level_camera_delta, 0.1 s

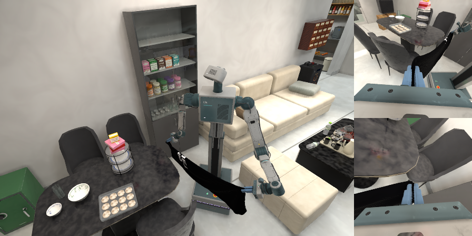R -209 1335 1565, -79 59 17, -23 -54 81, 5. L 367 1106 745, -82 48 32, 37 0 93, 6. Camera 2162, -4 55 83, 100 8 0

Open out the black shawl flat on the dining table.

R494502499501498499495 L498539493498497495501
